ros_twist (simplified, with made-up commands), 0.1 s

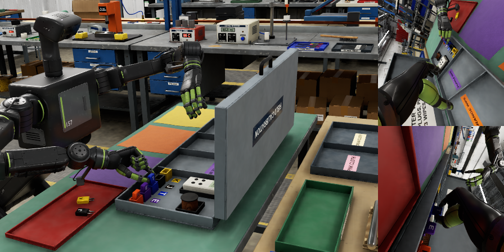R 488 -166 59, 88 8 -47, -4 99 9, 10, tips 15 30 124, 15 66 126, 6 45 63, -10 43 56, -22 42 51. L 524 130 183, 41 1 -91, -2 100 1, 90, tips 15 6 124, 21 -99 126, 4 -100 126, -13 -100 122, -28 -100 105. Base. Camera 1185 -1250 679, -42 84 -34, 90 44 -5

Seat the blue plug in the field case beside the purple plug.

right_twist: {linear: {x: 0.001, y: 0.000, z: -0.014}, angular: {x: 0.00, y: 0.00, z: 0.00}}
right_gripper: {position: 0.000}
right_thumb: {thumb_x: 0.000, thumb_y: 0.000, thumb_z: 0.000}
right_index: {index_x: 0.000, index_y: 0.000, index_z: 0.000}
right_middle: {middle_x: 0.000, middle_y: 0.000, middle_z: 0.000}
right_ring: {ring_x: 0.000, ring_y: 0.000, ring_z: 0.000}
right_little: {little_x: 0.000, little_y: 0.000, little_z: 0.000}
left_twist: {linear: {x: 0.000, y: 0.000, z: 0.000}, angular: {x: 0.00, y: 0.00, z: 0.00}}
left_gripper: {position: 0.090}
left_thumb: {thumb_x: 0.000, thumb_y: 0.000, thumb_z: 0.000}
left_index: {index_x: 0.000, index_y: 0.000, index_z: 0.000}
left_middle: {middle_x: 0.000, middle_y: 0.000, middle_z: 0.000}
left_ring: {ring_x: 0.000, ring_y: 0.000, ring_z: 0.000}
left_little: {little_x: 0.000, little_y: 0.000, little_z: 0.000}
cmd_vel: {linear: {x: 0.000, y: 0.000}, angular: {z: 0.00}}
